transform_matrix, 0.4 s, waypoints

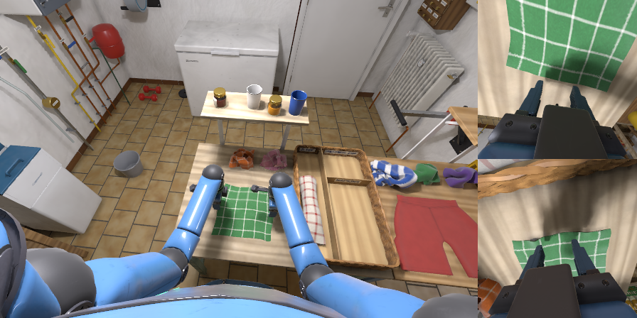R 474 -102 56, 0 0 -100, -100 0 0, 56. L 482 139 57, 0 0 -100, -100 0 0, 56. Base. Head 6 54. Camera 103 7 918, 58 6 -81, 10 -99 0
right matrix: -0.002 -1.000 -0.003 0.474 -1.000 0.002 -0.001 -0.102 0.001 0.003 -1.000 0.056; gripper: 0.056
left matrix: -0.003 -1.000 0.001 0.482 -1.000 0.003 0.004 0.139 -0.004 -0.001 -1.000 0.057; gripper: 0.056
base: 0.000 0.000 0.000
head: 0.100 0.946

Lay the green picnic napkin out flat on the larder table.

right matrix: -0.002 -1.000 -0.002 0.469 -1.000 0.002 0.000 -0.103 0.000 0.002 -1.000 0.015
left matrix: -0.002 -1.000 0.003 0.477 -1.000 0.002 0.002 0.130 -0.002 -0.003 -1.000 0.014
